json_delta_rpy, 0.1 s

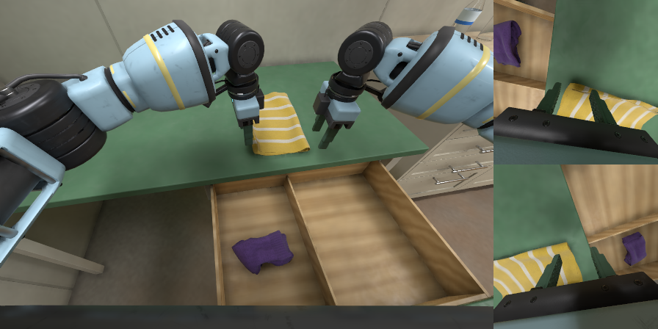R 579 -194 912, 4 6 -100, -100 -3 -4, 55. L 592 2 911, 6 -6 -100, 98 21 4, 54. Base. Head 0 51. Camera 209 0 1245, 63 0 -78, 0 -100 0

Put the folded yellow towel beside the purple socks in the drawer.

{"right": {"position": {"x": 7.8, "y": 6.2, "z": -9.1}, "rotation": {"roll": 0.2, "pitch": 0.0, "yaw": 1.2}}, "left": {"position": {"x": 2.3, "y": -13.9, "z": -9.1}, "rotation": {"roll": -0.1, "pitch": 0.0, "yaw": -1.4}}}
